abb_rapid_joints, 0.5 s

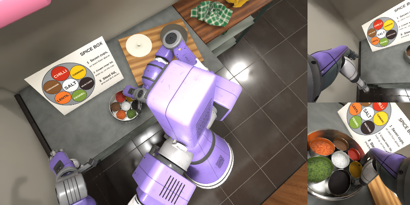R joints 106 36 -110 131 -153 88 -84, 413 -80 49, 1 -15 -99, 99 11 0, 31, tips 14 16 124, 15 79 125, 6 45 63, -10 43 56. L joints 48 83 15 134 83 -93 42, 391 317 325, 0 0 -100, -100 0 0, 96, tips 15 12 123, 21 -106 124, 4 -106 125, -13 -107 122. Torso joints 409. Base. Camera 180 131 1060, 9 -24 -97, -84 -54 5
T_ROB_R: MoveAbsJ [105.6,36.1,-110.4,131.0,-152.5,88.2,-84.5], vmax, fine, tool0;
T_ROB_R: g_MoveTo 31.3;
T_ROB_R: Set_thumb [14.4,15.6,124.4];
T_ROB_R: Set_index [14.6,79.1,125.2];
T_ROB_R: Set_middle [6.1,44.6,62.7];
T_ROB_R: Set_ring [-10.2,42.7,56.0];
T_ROB_L: MoveAbsJ [47.8,82.9,14.7,134.1,83.3,-92.9,42.0], vmax, fine, tool0;
T_ROB_L: g_MoveTo 96.0;
T_ROB_L: Set_thumb [15.0,12.0,123.1];
T_ROB_L: Set_index [21.1,-105.7,124.2];
T_ROB_L: Set_middle [4.0,-106.2,125.3];
T_ROB_L: Set_ring [-12.6,-106.9,121.5];
Set_torso [408.5];
Set_base [0.0,0.0,0.0];

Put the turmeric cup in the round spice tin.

T_ROB_R: MoveAbsJ [105.3,36.1,-110.6,130.7,-153.0,88.0,-84.4], vmax, fine, tool0;
T_ROB_R: g_MoveTo 16.5;
T_ROB_R: Set_thumb [14.7,26.3,123.3];
T_ROB_R: Set_index [15.8,69.4,124.3];
T_ROB_R: Set_middle [6.1,44.2,63.0];
T_ROB_R: Set_ring [-10.2,42.3,56.2];
